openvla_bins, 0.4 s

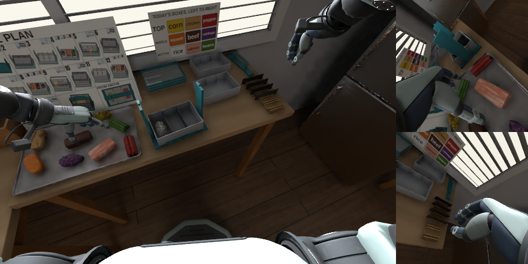R 271 -208 468, 0 57 82, 4 -82 57, 13, tips 13 27 104, 20 52 105, 5 52 106, -8 34 56. L -325 2 502, -3 54 84, -84 44 -31, 60, tips 13 10 103, 13 -87 104, 5 -37 62, -8 -34 55. Base. Head -4 55. Camera 502, 0 -57 -82

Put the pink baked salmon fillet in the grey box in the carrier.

129 128 129 128 128 128 41 128 128 128 128 128 128 128 128 128 128 128 128 129 127 128 128 128 128 189 128 128 128 128 128 128 128 128 128 128 128 128 174 60 169 128 128
